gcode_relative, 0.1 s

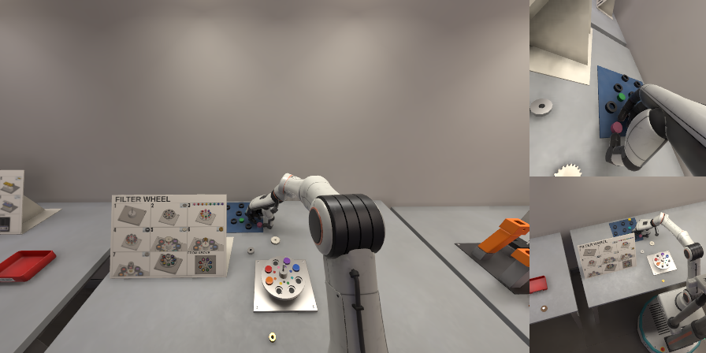R 695 162 5, 0 0 -100, 51 86 0, 17, tips 24 39 155, 24 94 156, 9 62 105, -14 57 93, -30 56 84. Base. Camera 33 154 629, 88 -2 -47, -3 -100 0

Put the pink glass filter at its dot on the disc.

G91 G1 X0.0 Y0.0 Z0.0 A0.0 B0.0 C0.0 S14.6
M100 (thumb) 0.1 3.0 -0.1
M100 (index) 0.2 -3.1 0.3
